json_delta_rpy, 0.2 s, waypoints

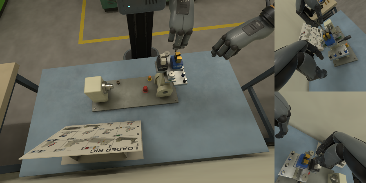R 558 80 386, -1 0 -100, 98 -20 -1, 4, tips 17 35 123, 24 57 125, 6 54 124, -14 42 56. L 591 243 343, 0 0 -100, -26 97 0, 19, tips 16 -22 124, 26 -71 125, 6 -44 75, -13 -40 66. Base. Camera 882 -75 752, -40 -1 -92, 10 99 -5

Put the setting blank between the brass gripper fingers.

{"right": {"position": {"x": 3.4, "y": 12.7, "z": -7.2}, "rotation": {"roll": 0.3, "pitch": -0.4, "yaw": 0.9}, "grip": 0.00, "thumb": {"thumb_x": 1.2, "thumb_y": 15.4, "thumb_z": -5.0}, "index": {"index_x": -1.0, "index_y": -9.3, "index_z": -3.3}, "middle": {"middle_x": 0.0, "middle_y": -7.1, "middle_z": -3.8}, "ring": {"ring_x": 0.2, "ring_y": -0.8, "ring_z": 0.5}}, "left": {"position": {"x": -0.4, "y": -0.2, "z": 0.3}, "thumb": {"thumb_x": 0.0, "thumb_y": -0.1, "thumb_z": 0.0}, "index": {"index_x": -0.6, "index_y": 0.0, "index_z": 0.0}, "middle": {"middle_x": 0.0, "middle_y": 0.0, "middle_z": 0.1}, "ring": {"ring_x": 0.0, "ring_y": 0.0, "ring_z": 0.1}}, "base": {"forward": -0.2, "left": 0.0, "turn_left": 0.0}}
